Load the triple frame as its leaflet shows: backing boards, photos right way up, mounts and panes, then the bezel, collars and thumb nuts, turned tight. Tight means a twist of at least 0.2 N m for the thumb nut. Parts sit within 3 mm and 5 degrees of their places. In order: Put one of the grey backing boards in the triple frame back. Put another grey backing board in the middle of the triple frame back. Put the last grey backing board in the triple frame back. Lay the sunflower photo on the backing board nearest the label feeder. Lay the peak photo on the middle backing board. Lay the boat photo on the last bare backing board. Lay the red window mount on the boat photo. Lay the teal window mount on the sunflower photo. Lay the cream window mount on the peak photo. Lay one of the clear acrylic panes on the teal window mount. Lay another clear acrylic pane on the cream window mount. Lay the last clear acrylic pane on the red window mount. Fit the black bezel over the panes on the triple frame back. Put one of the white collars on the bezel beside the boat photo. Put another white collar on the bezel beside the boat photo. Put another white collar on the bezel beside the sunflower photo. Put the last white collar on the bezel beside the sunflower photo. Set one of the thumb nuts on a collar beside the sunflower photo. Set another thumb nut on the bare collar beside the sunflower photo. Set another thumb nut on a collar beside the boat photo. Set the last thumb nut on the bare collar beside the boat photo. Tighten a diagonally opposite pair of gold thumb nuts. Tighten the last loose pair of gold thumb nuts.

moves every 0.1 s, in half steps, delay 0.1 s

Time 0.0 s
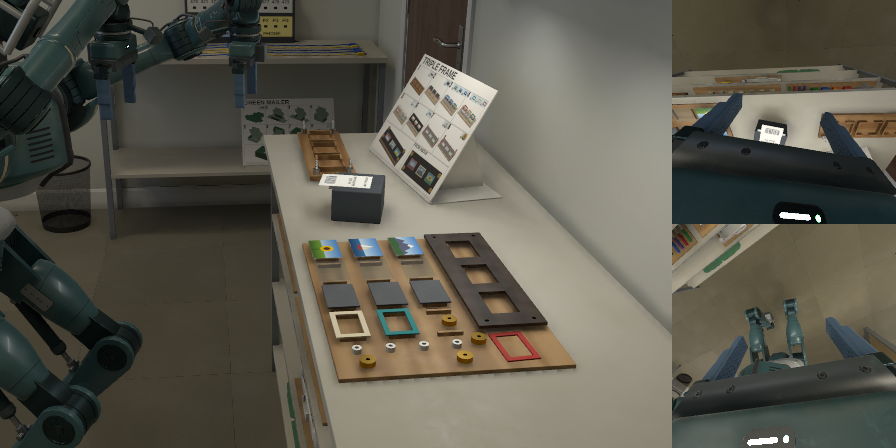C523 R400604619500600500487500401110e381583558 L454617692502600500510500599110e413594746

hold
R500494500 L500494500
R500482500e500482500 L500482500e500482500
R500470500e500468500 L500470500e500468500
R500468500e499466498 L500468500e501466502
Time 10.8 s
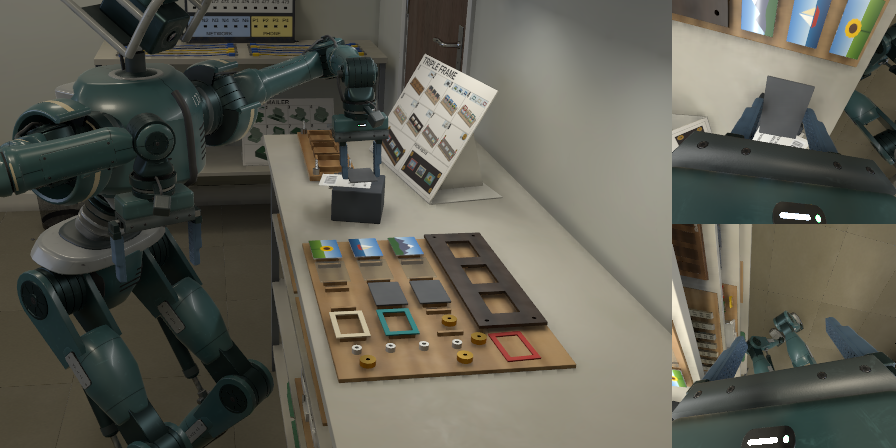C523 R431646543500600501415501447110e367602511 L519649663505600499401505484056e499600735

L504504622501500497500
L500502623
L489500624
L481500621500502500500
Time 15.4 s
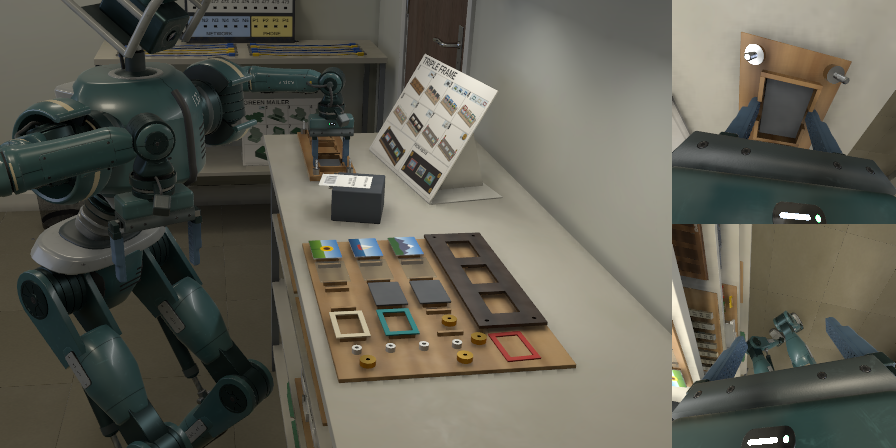C523 R431646543500600501415500447110e367602511 L502675755499600502401500486064e426621759

L506414481e512470505
Re500502500 L512404464500500500508e522446507
L520416435e531434506
L525436412e544446506
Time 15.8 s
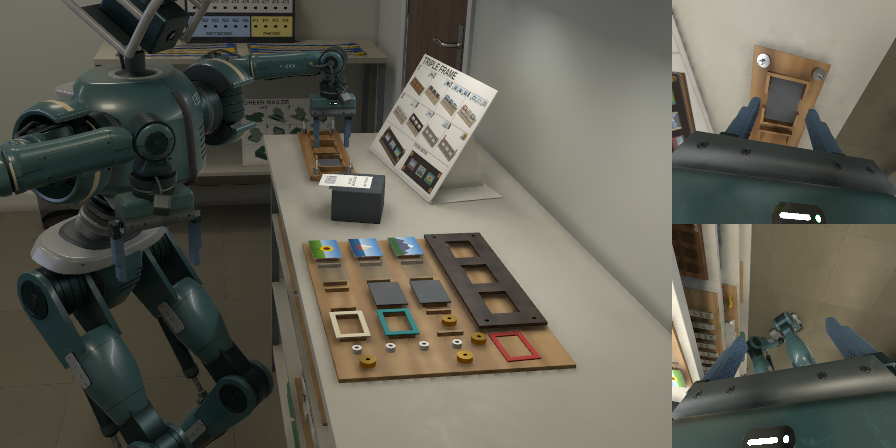C523 R431646543500600501415500447110e367602511 L503659751500600502401500486065e429615760

L528462395e556454504
L531480388e572470503
L532494385e582486501
L532500385
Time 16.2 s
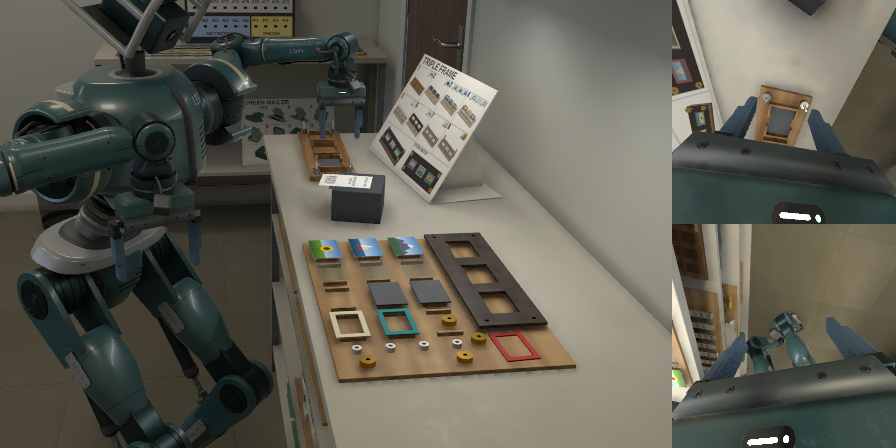C523 R431646543500600501415500447110e367602511 L508650730499600502401500486072e440605761

L531500388
L534498389
L535498388
L535498388500498500500
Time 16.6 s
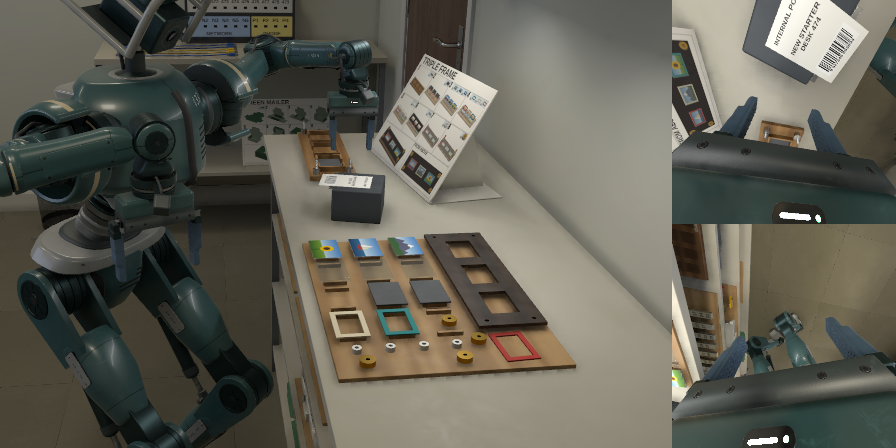C523 R431646543500600501415500447110e367602511 L515649707499600502401500486072e462606759

L536498390
L535500395
L534502393
L533504392e597526419
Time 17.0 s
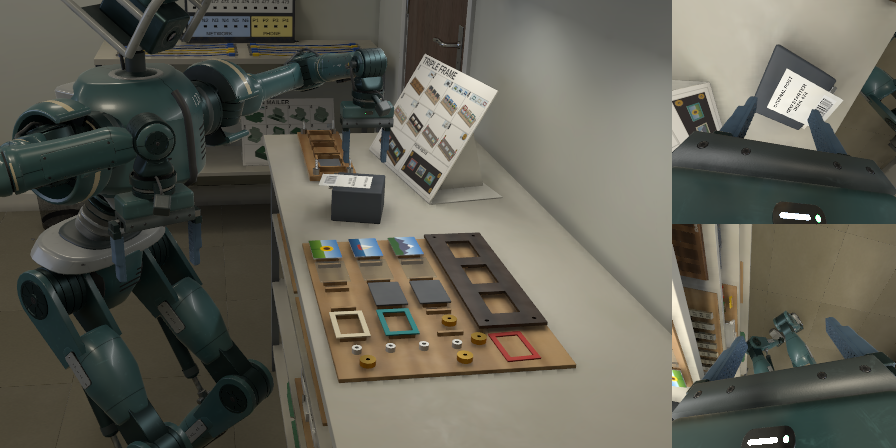C523 R431646543500600501415500447110e367602511 L522649683499600503401499485072e488613747

L531502388e587518413
L529498389499500498500e577512407
L528498387e567500405
L528498387e556478406
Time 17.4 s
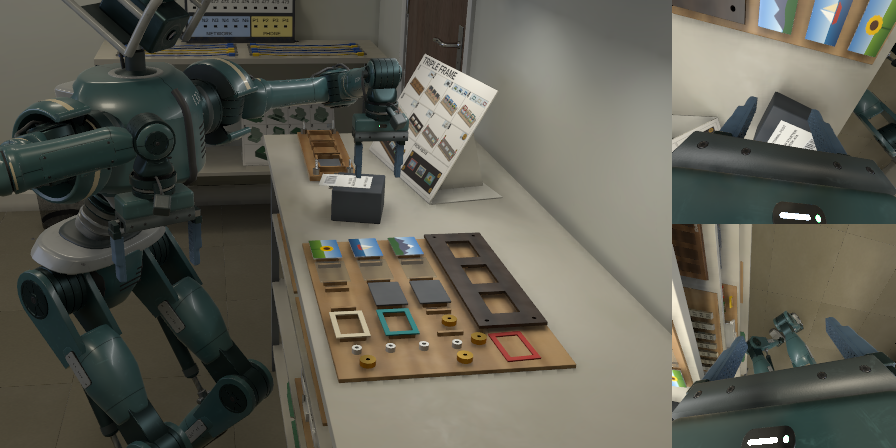C523 R431646543500600501415500447110e367602511 L528649660499600502401499485072e507618728

Re498498501 L528498387e547466405
Re498500501 L531498388497498499500e538464405
L530500391e530472400
L530502391
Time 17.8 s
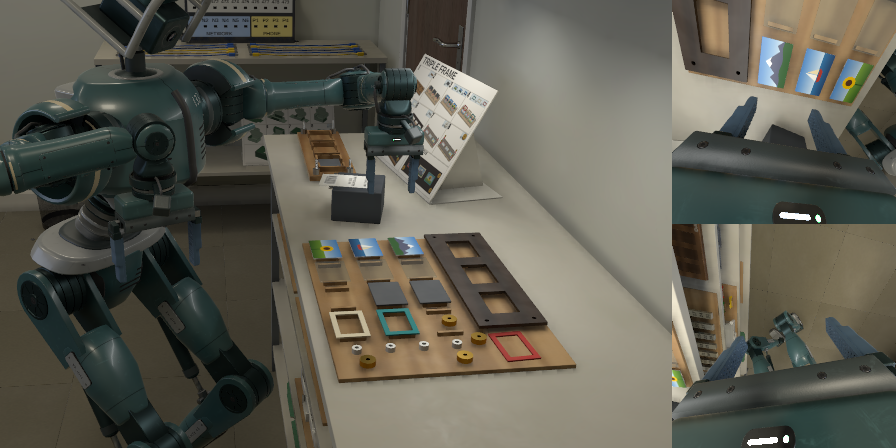C523 R431646543500600501415500447110e367602511 L534649637499600502401500484072e517612707

L532504390
L533502387
L534500386
L534502389
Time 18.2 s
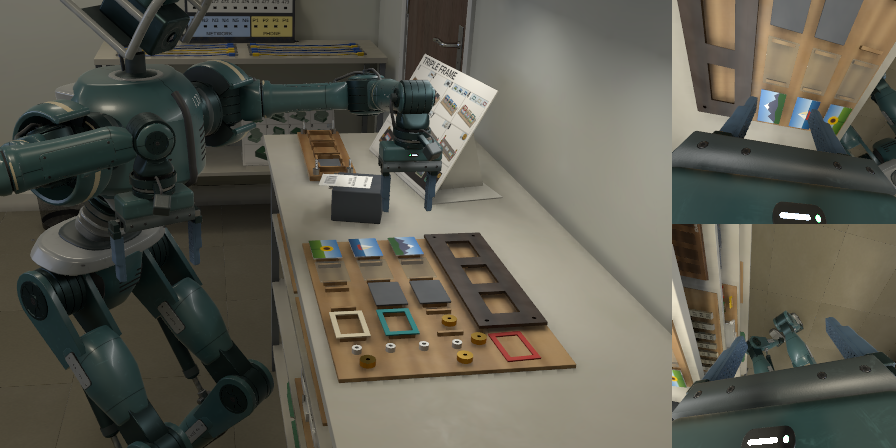C523 R431646543500600501415500447110e367602511 L540649613499600502401499484072e520609684

L532518394
L526540404499498498500
L523570424
L520590444
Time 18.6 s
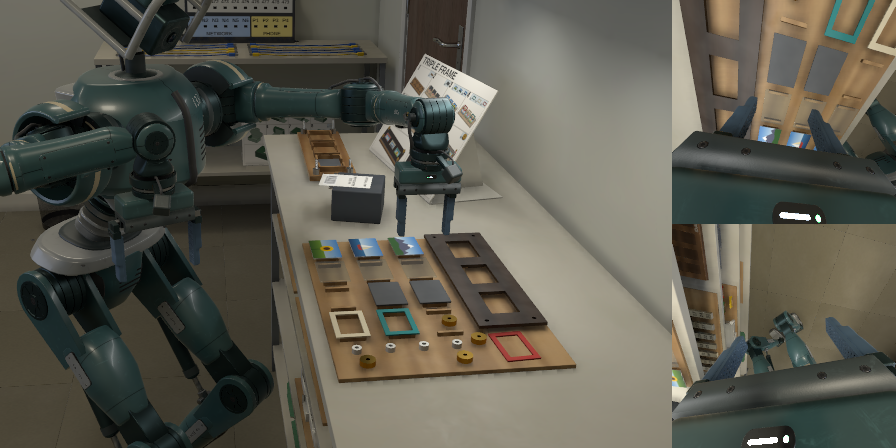C523 R431646543500600501415500447110e367602511 L545653591499600502401499483072e516609659

L516590466
L509570486
L506540499
hold
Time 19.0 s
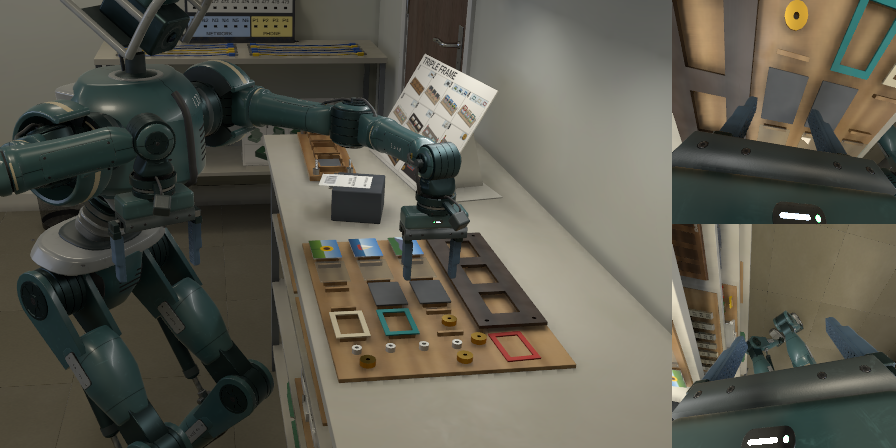C523 R431646543500600501415500447110e367602511 L548669582499600502401500483072e512616649

hold
hold
L499514498500502500492
L501526497
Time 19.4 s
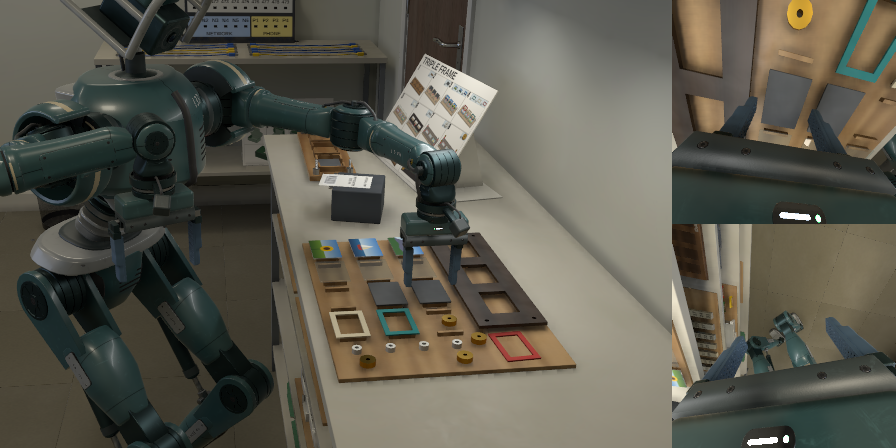C523 R431646543500600501415500447110e367602511 L548671583500600502401500483072e512617649

L501526497
L502514499
hold
hold
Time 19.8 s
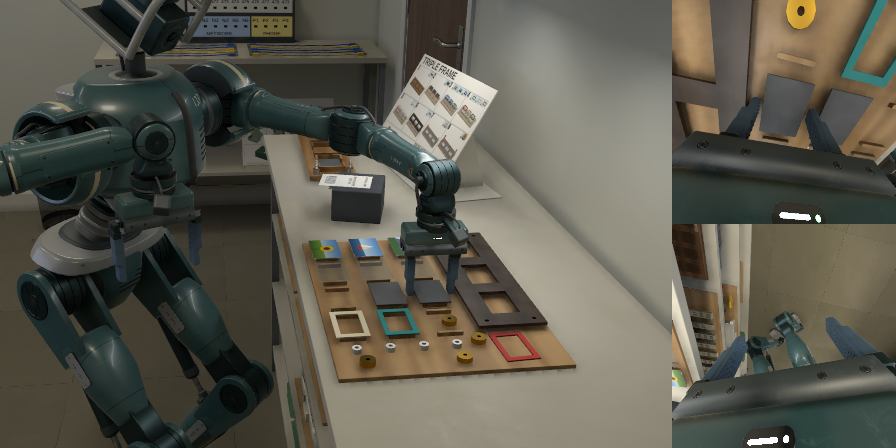C523 R431646543500600501415500447110e367602511 L548675582500600502401500484064e511619648

L500500500500500500483
hold
hold
hold
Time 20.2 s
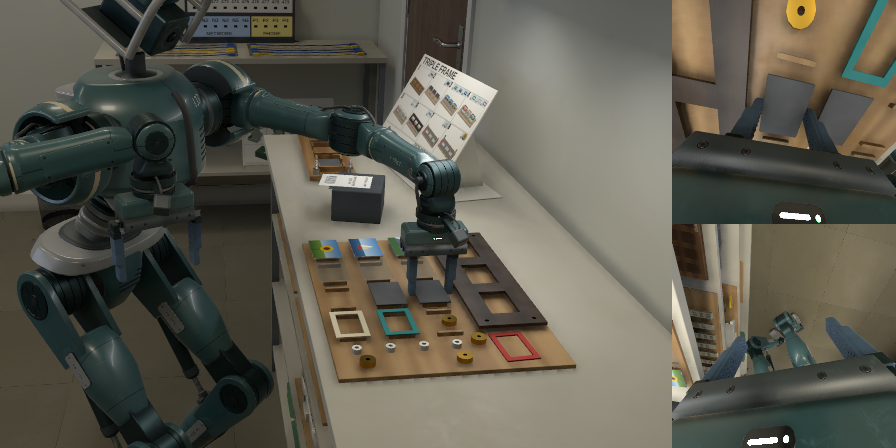C523 R431646543500600501415500447110e367602511 L548675582500600502401500484056e511619648

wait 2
L498470501
L496436502
L493408513
L489404531
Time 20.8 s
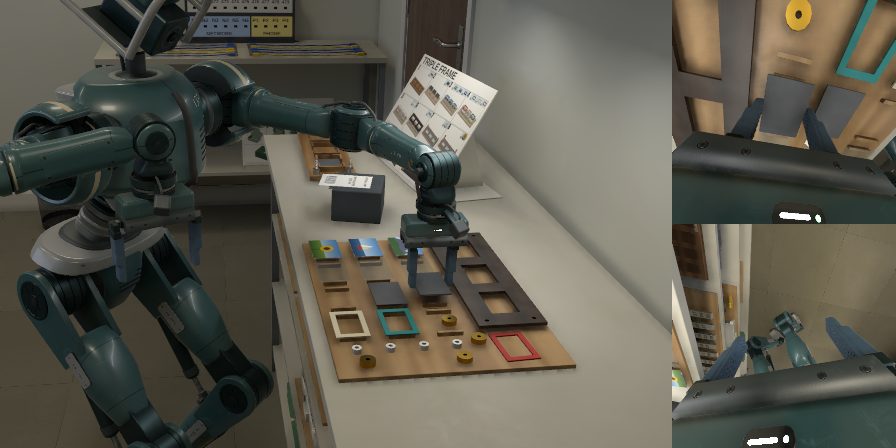C523 R431646543500600501415500447110e367602511 L548669582500600502401500484056e512616649

L485414558
L479432584
L475458602500500500500
L474480609500500500500
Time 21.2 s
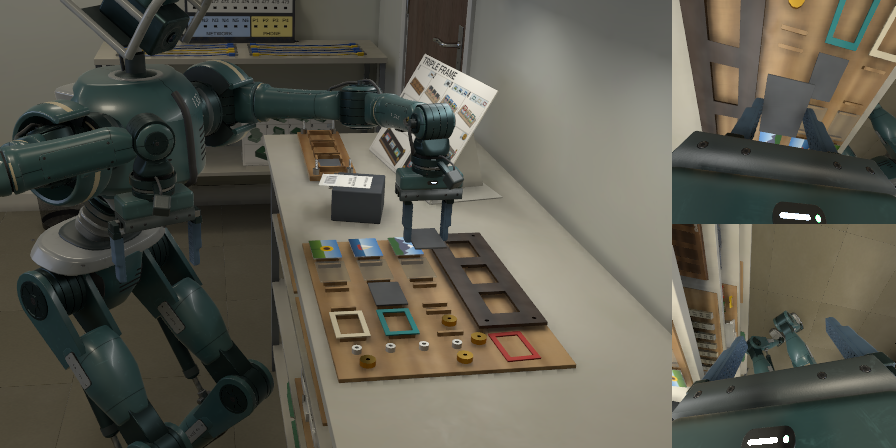C523 R431646543500600501415501447110e367602511 L545652593501600501401501484056e517609663

L473496610500500500500
L472502608500500500500
L470500609
L469500612500500500500
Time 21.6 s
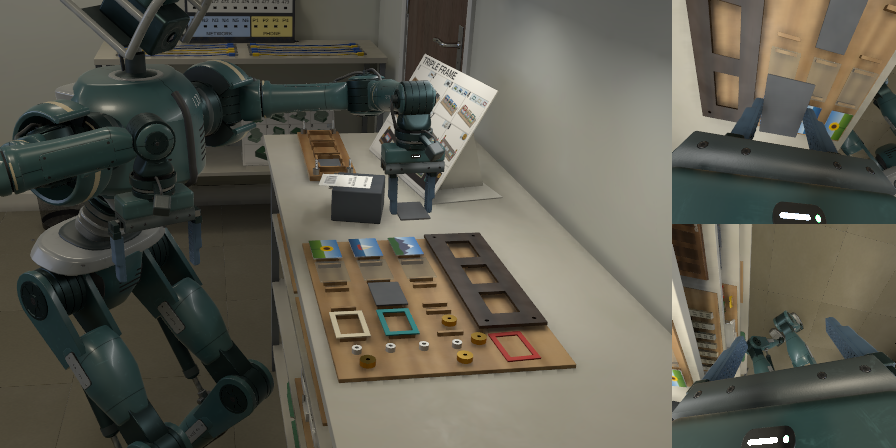C523 R431646543500600501415501447110e367602511 L540649616502600500401502484056e520610688

L470500609
L472502605500502500500
L473502607
L471502611500500500500
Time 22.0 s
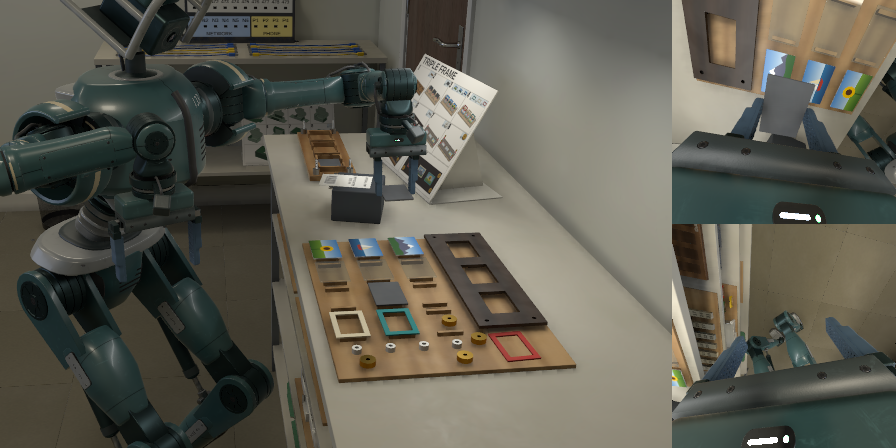C523 R431646543500600501415501447110e367602511 L534649639503600500401503484056e515611711

L470502614500500500500
L471502611
L473502610502500499500
L474502609501500497500
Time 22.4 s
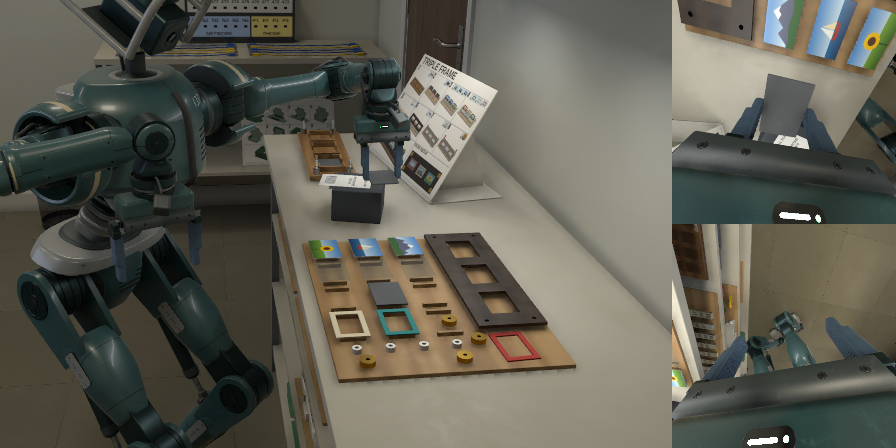C523 R431646543500600501415501447110e367602511 L528649662504600499401504485056e503613732

L475504611
L474506612
L468506610500500500500
L466502607499500498500
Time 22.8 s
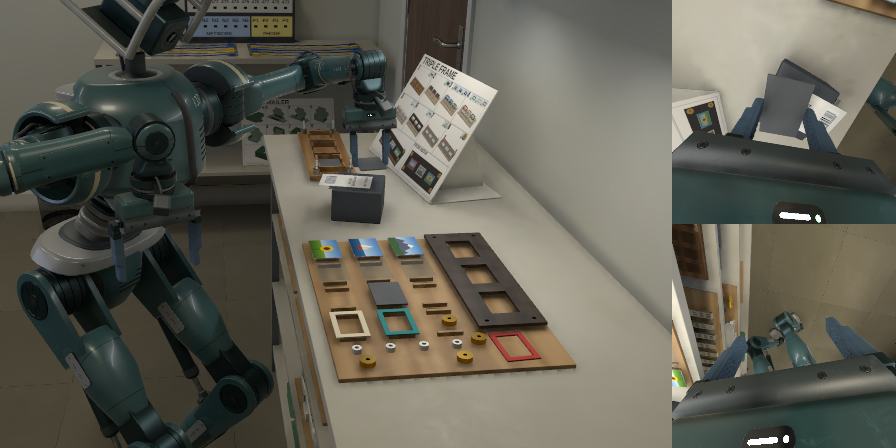C523 R431646543500600501415501447110e367602511 L523650685505600499401505485056e484613750

Re502500499 L468498606e388506542
L468498606e393512530
L472498608499502498500e396508522
L473496610e395492511
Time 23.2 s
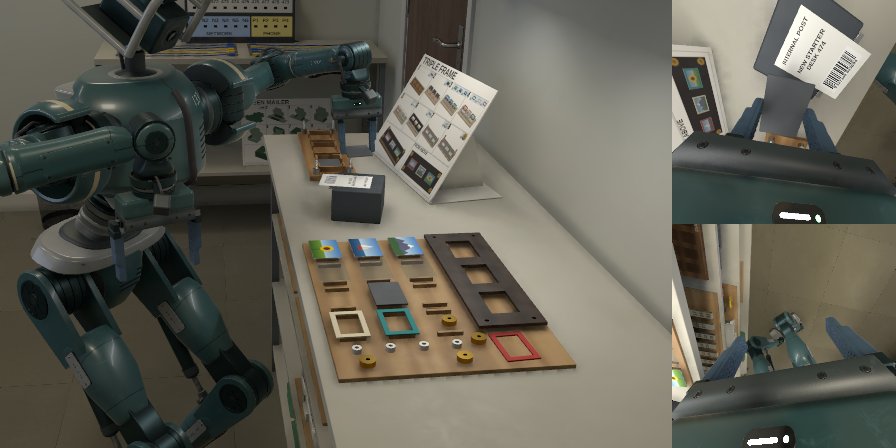C523 R431646543500600501415500447110e367602511 L517650708506600498401506485056e460614760

L473494610e401480505
L472496608502500499500e409474499
L474496612501500497500
L474496613
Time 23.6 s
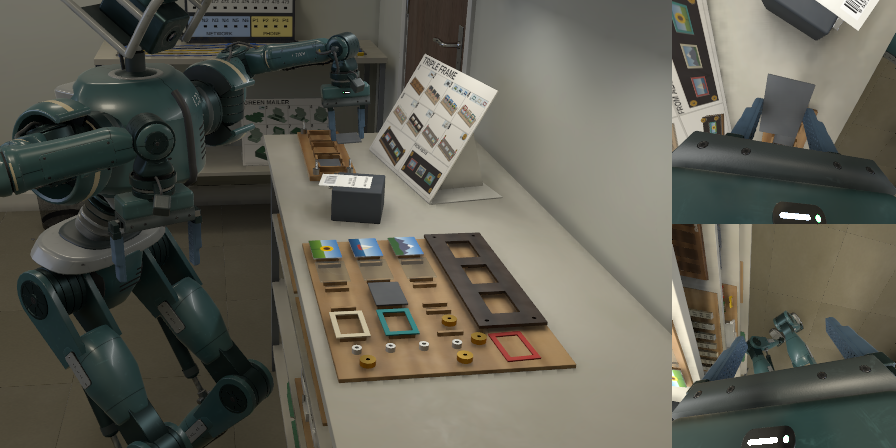C523 R431646543500600501415500447110e367602511 L511649731508600498401507486056e439611761

L475498611
L473502610499500498500
L470502609e469510494
L470504609501500497500
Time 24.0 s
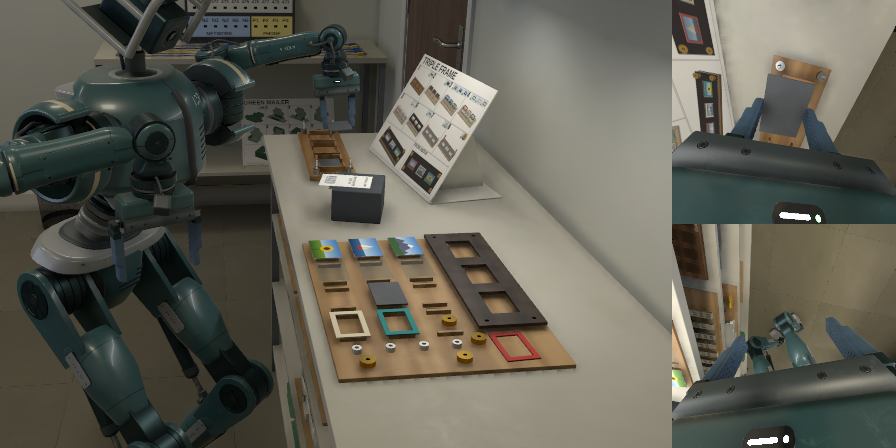C523 R431646543500600501415500447110e367602511 L506648754509600497401508486056e427611760

L474510596
L479520579502500499500
L486532562
L490546549
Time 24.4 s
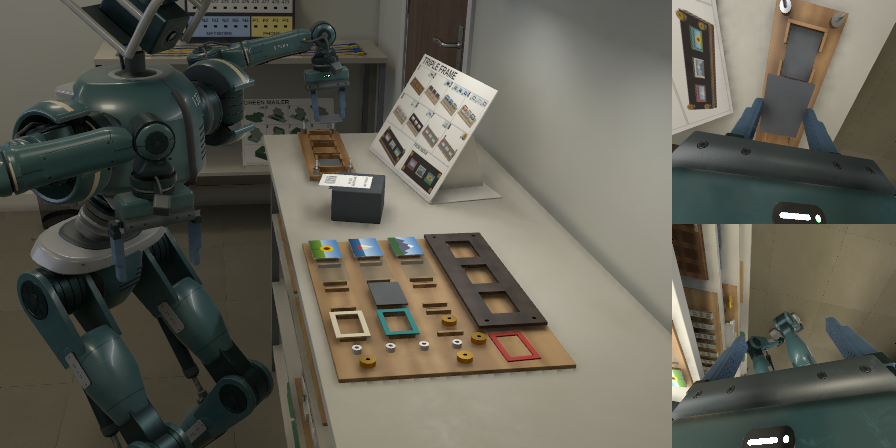C523 R431646543500600501415501447110e367602511 L501651775510599497401510486056e424613759

L495556532e499524498
L499562519
L500562509
L497556504
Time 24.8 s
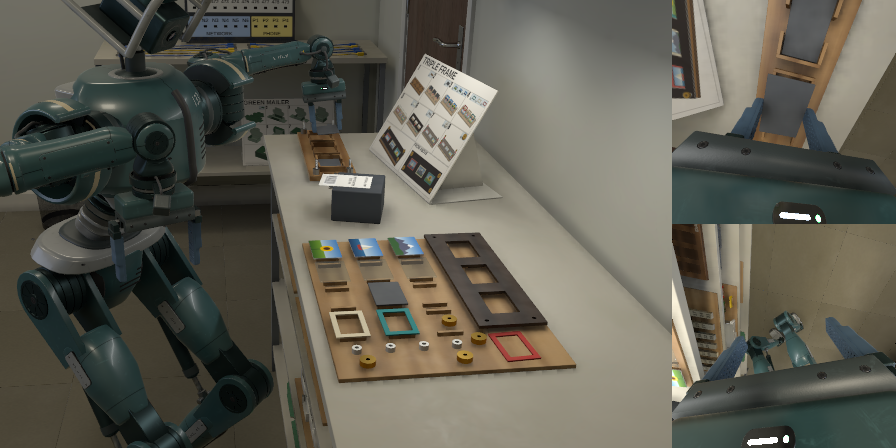C523 R431646543500600501415501447110e367602511 L500662782510599497401510486056e423617759

L498534501
hold
hold
hold
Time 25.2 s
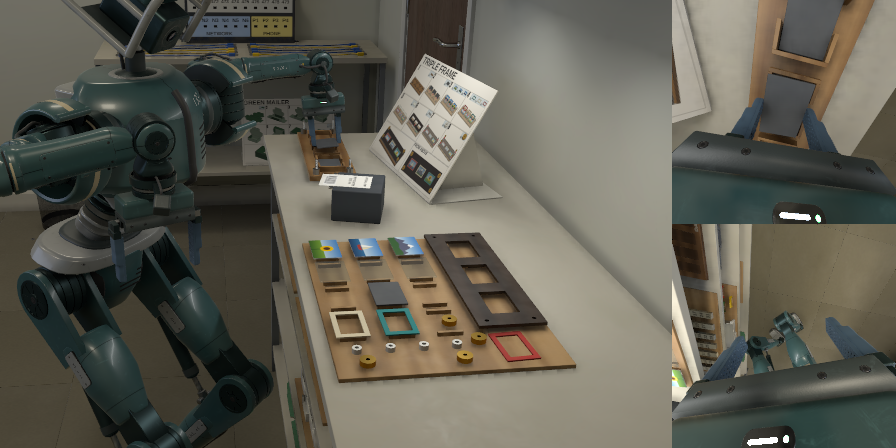C523 R431646543500600501415500447110e367602511 L499670783510599497402510486056e423619759

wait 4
L497502499
L497504499
L498506501499500498500
L501508502
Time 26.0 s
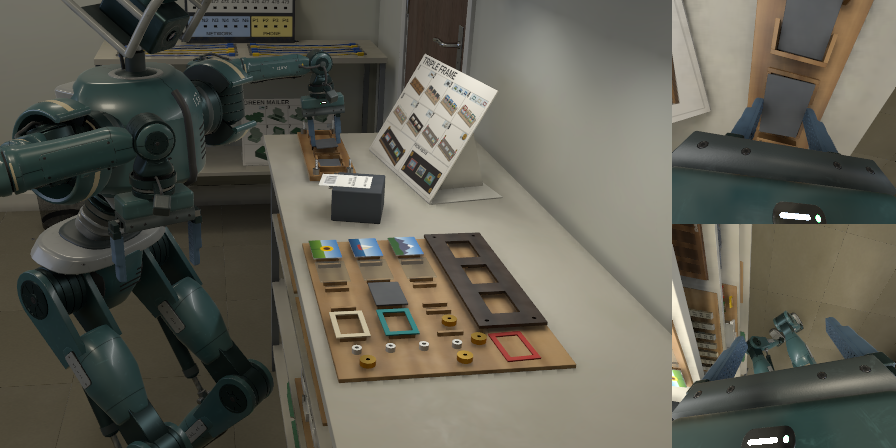C523 R431646543500600501415500447110e367602511 L499670783510599497402510486056e422619759

L499508503503500501500
L497504504508500502500
L496504502509500509500
L496508500507498512500
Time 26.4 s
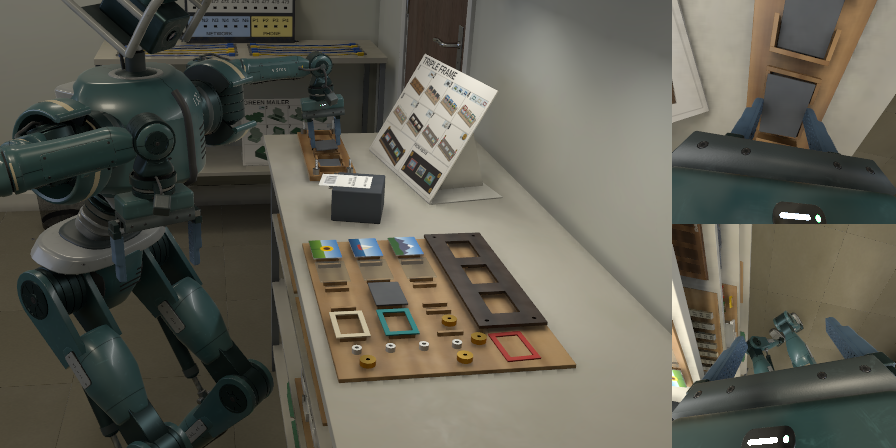C523 R431646543500600501415500447110e367602511 L499671783510600500401510486056e422619759

L499516498503500514500e522496507
Re500498500 L500522500500500513500e523504508
L500516500
L500506500499500503500
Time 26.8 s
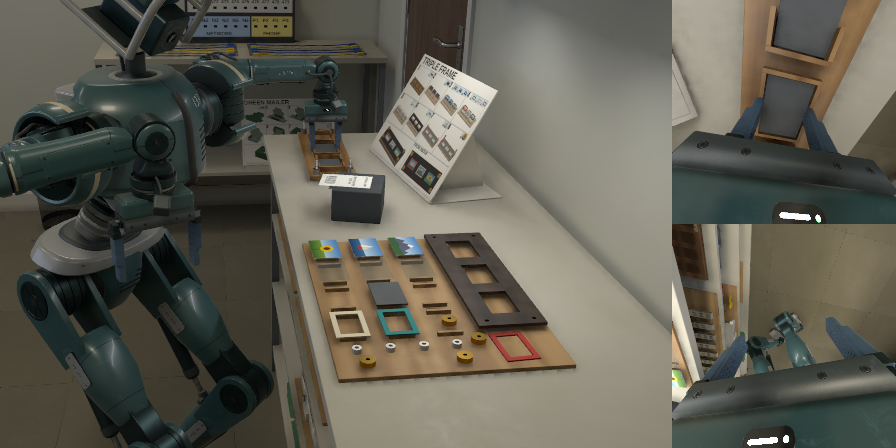C523 R431646543500600501415500447110e367602511 L498675783500600502401500486056e426618760

hold
hold
L500500500500500500514
L500500500500500500508
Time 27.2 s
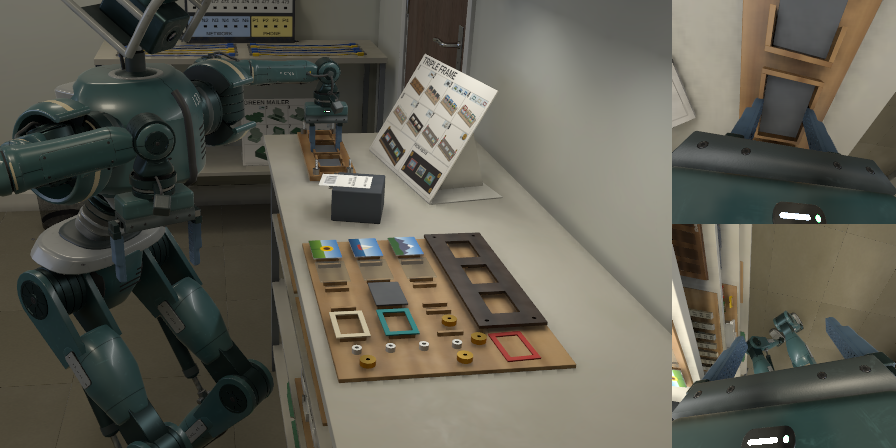C523 R431646543500600501415500447110e367602511 L498675783500600502401500486056e426618760

hold
hold
L500494500
L502468499
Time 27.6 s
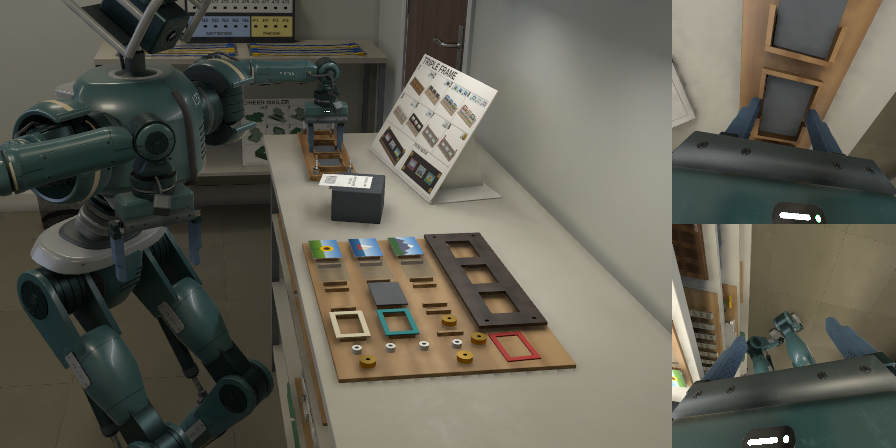C523 R431646543500600501415500447110e367602511 L498675783500600502401500486064e426618760

L503438494
L506414481e504476503
L509404466500500500508e506476499
L515418442
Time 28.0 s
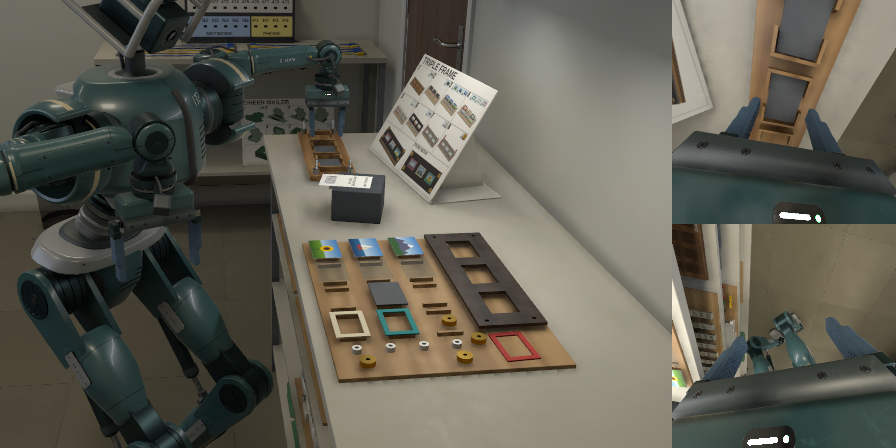C523 R431646543500600501415500447110e367602511 L499661781500600502401500486064e427614760

L521438421e512466501
L527464402e513460500
L527484390e519474501
L528496387e525494505
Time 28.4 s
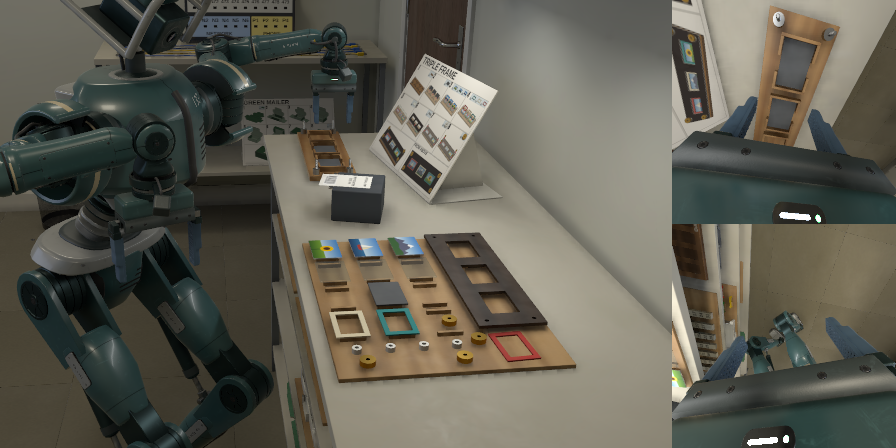C523 R431646543500600501415500447110e367602511 L503650763500600503401500486072e428607760

L529500389
L528498392498498501500
L527496393
L526498396
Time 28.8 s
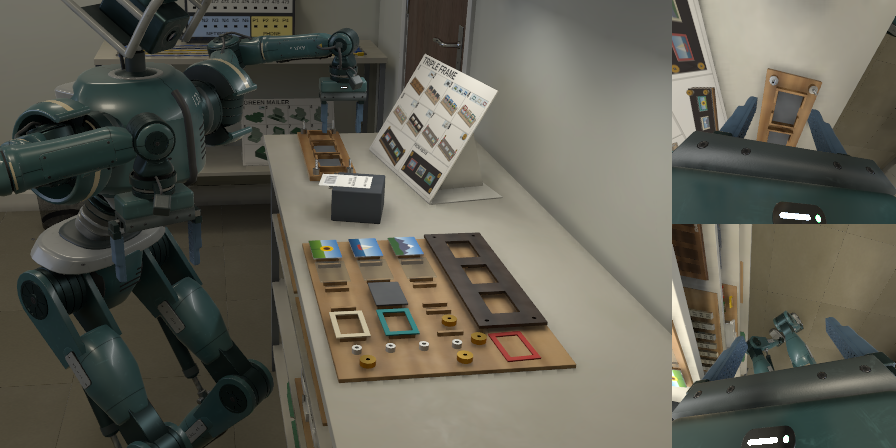C523 R431646543500600501415500447110e367602511 L509649740499600503401500485072e436606761

L527502397
L530504395e580508498
L531502393e595512490
L528500392e599518486
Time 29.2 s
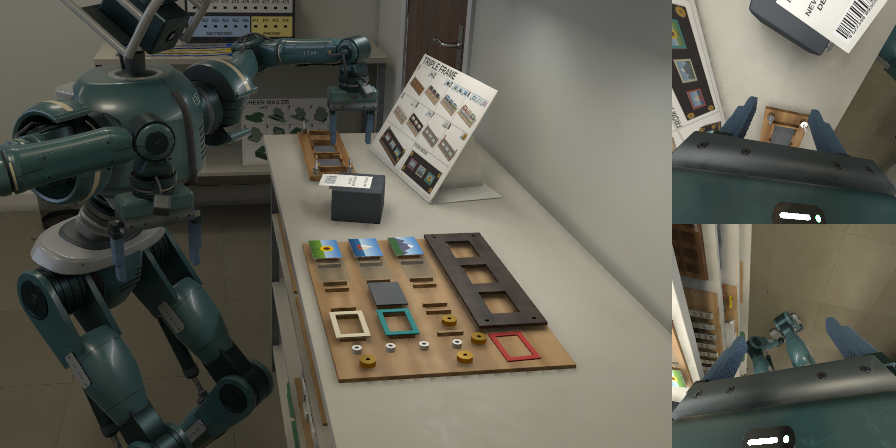C523 R431646543500600501415500447110e367602511 L514649718499600502401499485072e451605761

L523500390
L521500387
L518502386
L519502388499498498500
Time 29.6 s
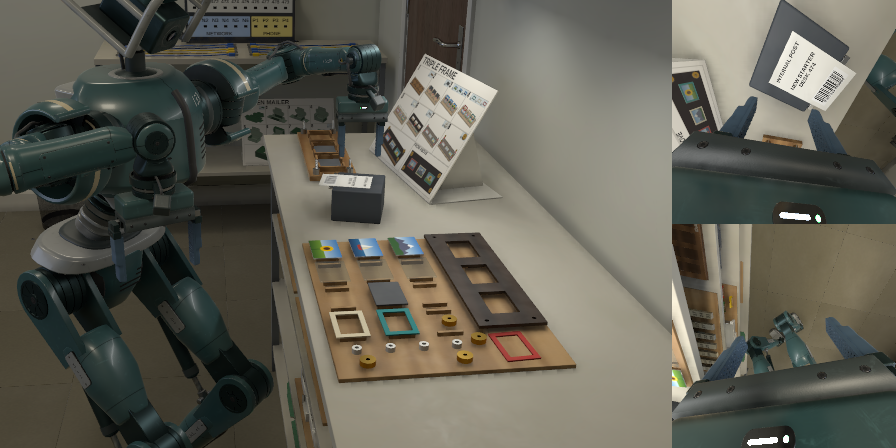C523 R431646543500600501415500447110e367602511 L519649694499600502401499485072e473609755

L520500389
L518498389
L515498388e594520413
L513502389e582514411
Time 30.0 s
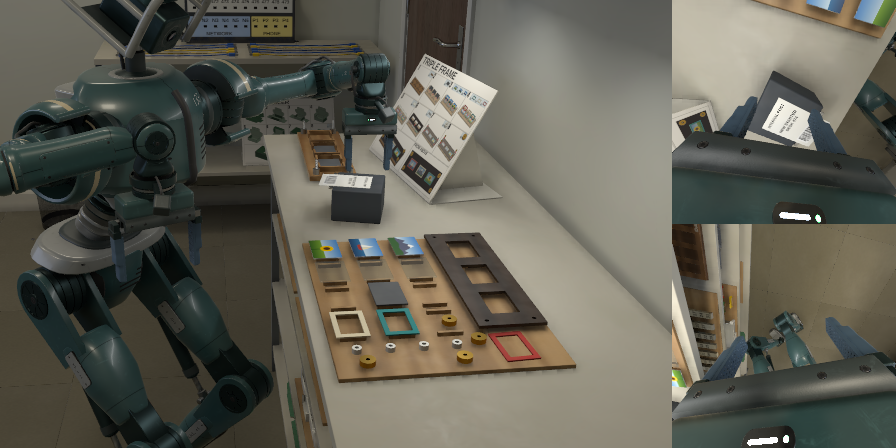C523 R431646543500600501415500447110e367602511 L522649671499600502401500484072e495615741

L511506390e571508408
L508504392e560494409
L506498392e553478408
Re500504500 L508494387e544470404
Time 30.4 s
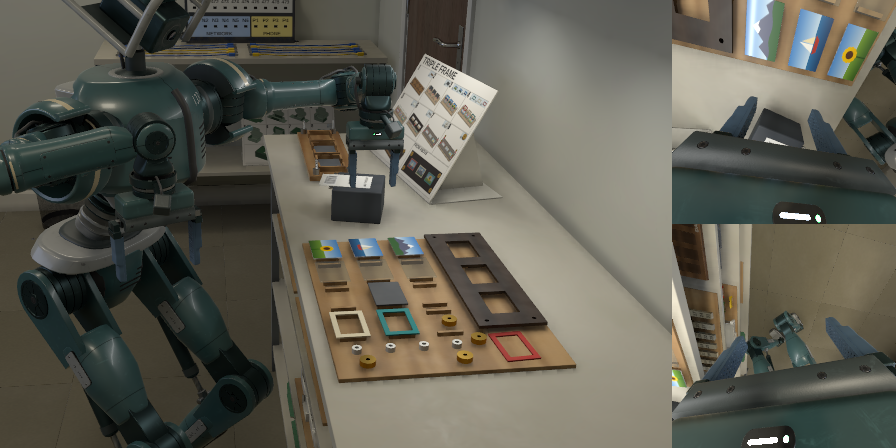C523 R431646543500600501415500447110e367601511 L524650648499600502401500484072e511616721

L510494383e537470396
L511498385e528468396
L511500390e520476401
L512500391e512484396
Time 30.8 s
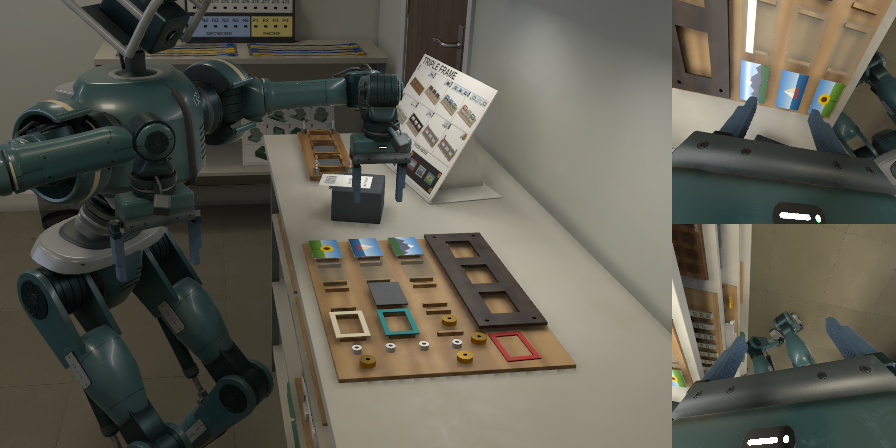C523 R431646543500600501415500447110e367602511 L526649624499600503401500484072e519610699

L511500390e505490395
L509496389498498501500
L509496389
L510514392
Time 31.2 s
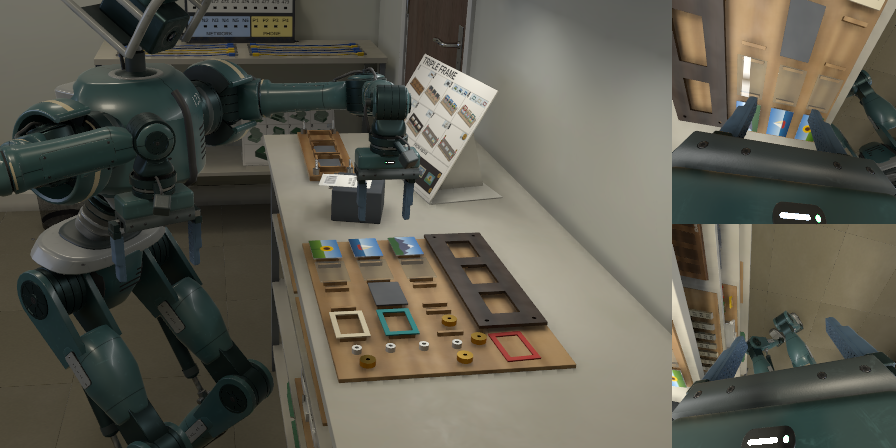C523 R431646543500600501415500447110e367602511 L527648601499600503401499483072e520607677

L512540400
L510572422499500498500
L508590443
L506586469
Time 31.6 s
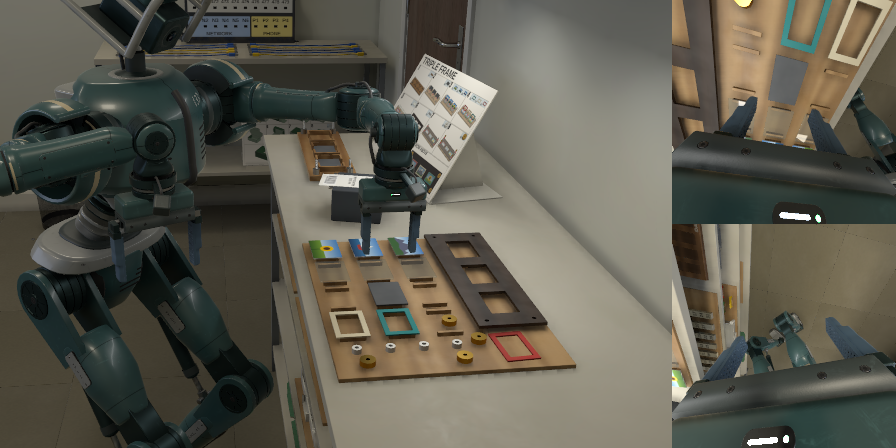C523 R431646543500600501415500447110e367602511 L529658582499600503401500483072e515609656

L504568486
L501536497
hold
L500502500
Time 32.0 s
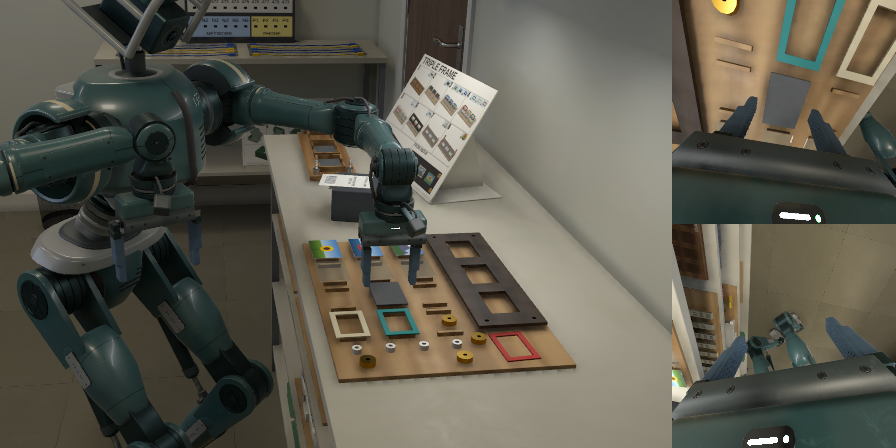C523 R431646543500600501415500447110e367602511 L529670579499600502401500483072e513616652

L500502500
hold
hold
L499518503
L497536504500502500500
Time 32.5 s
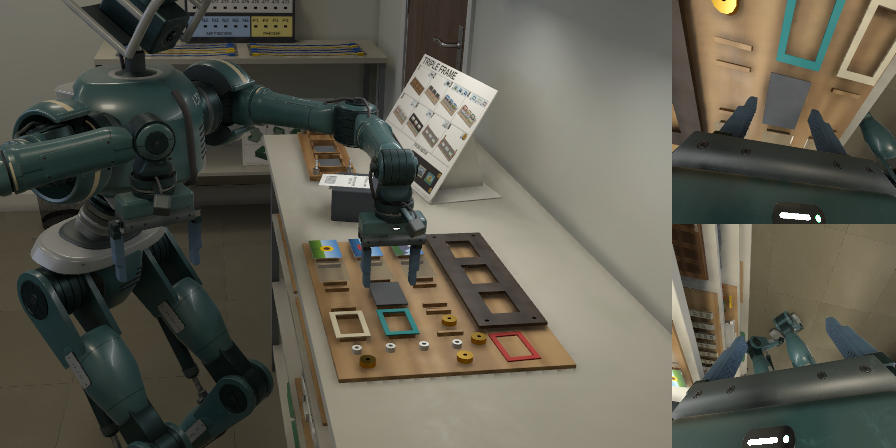C523 R431646543500600501415500447110e367602511 L529670579500600502401500483072e513616652

L497532504
L498514501
L498504501
hold
